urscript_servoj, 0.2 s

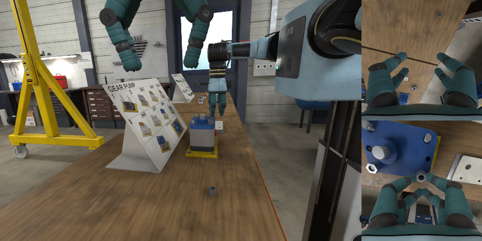R joints 95 40 -97 132 -91 84 -8, 320 -87 129, 1 0 -100, 18 -98 0, 11, tips 18 -14 130, 19 13 130, -19 7 130, -19 -4 130. L joints 119 81 -91 111 -75 115 -131, 379 377 310, 0 0 -100, -96 -27 0, 57, tips 18 37 131, 19 -36 131, -19 -37 131, -19 37 131. Torso joints 755. Base. Camera 305 603 294, 22 -94 -27, -98 -22 -5
servoj([1.6538, 0.7036, -1.6923, 2.3102, -1.5797, 1.4747, -0.1483]) # right
rq_move(230) # right
set_thumb([0.018, -0.014, 0.130]) # right
set_index([0.019, 0.013, 0.130]) # right
set_middle([-0.019, 0.007, 0.130]) # right
set_ring([-0.019, -0.004, 0.130]) # right
servoj([2.0832, 1.4072, -1.5819, 1.9291, -1.3048, 2.0010, -2.2870]) # left
rq_move(125) # left
set_thumb([0.018, 0.037, 0.131]) # left
set_index([0.019, -0.036, 0.131]) # left
set_middle([-0.019, -0.037, 0.131]) # left
set_ring([-0.019, 0.037, 0.131]) # left
set_torso([0.755])
set_base([0.000, 0.000, 0.0000])

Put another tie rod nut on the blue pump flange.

servoj([1.6500, 0.6859, -1.6894, 2.3024, -1.5801, 1.4781, 0.0450]) # right
rq_move(255) # right
set_thumb([0.018, -0.001, 0.125]) # right
set_index([0.019, -0.007, 0.120]) # right
set_middle([-0.019, -0.013, 0.119]) # right
set_ring([-0.019, 0.016, 0.118]) # right
servoj([2.0828, 1.4064, -1.5822, 1.9282, -1.3051, 2.0007, -2.2872]) # left
rq_move(122) # left
set_index([0.019, -0.037, 0.131]) # left
set_base([0.000, 0.000, 0.0002])
